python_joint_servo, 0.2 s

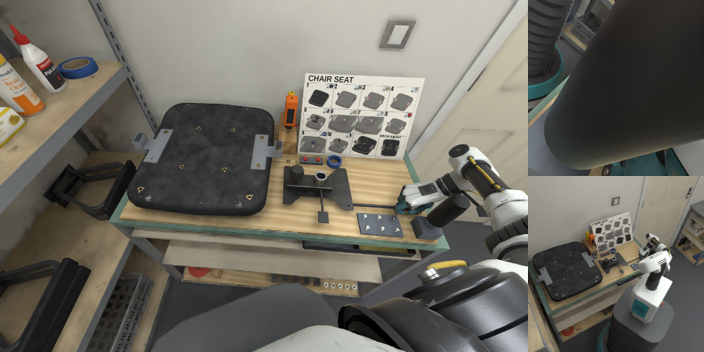R joints 1 65 53 107 -87 -109, 261 -602 16, 1 2 -100, 36 93 2, 4, tips 17 32 107, 18 59 108, 6 44 66, -10 41 58, -21 40 53. Torso joints 381. Base. Head -20 50. Camera 71 -33 677, 59 -22 -78, -34 -94 0
arm.servo_j([0.025, 1.138, 0.926, 1.860, -1.511, -1.899])
arm.gripper.move(0.004)
arm.move_thumb(0.017, 0.032, 0.107)
arm.move_index(0.018, 0.059, 0.108)
arm.move_middle(0.006, 0.044, 0.066)
arm.move_ring(-0.010, 0.041, 0.058)
arm.move_little(-0.021, 0.040, 0.053)
torso.move(0.381)
base.move(0.000, 0.000, 0.000)
head.move(-0.348, 0.873)

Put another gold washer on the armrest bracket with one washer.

arm.servo_j([-0.008, 1.169, 0.959, 1.903, -1.498, -1.882])
arm.gripper.move(0.000)
arm.move_thumb(0.017, 0.034, 0.106)
arm.move_index(0.019, 0.055, 0.106)
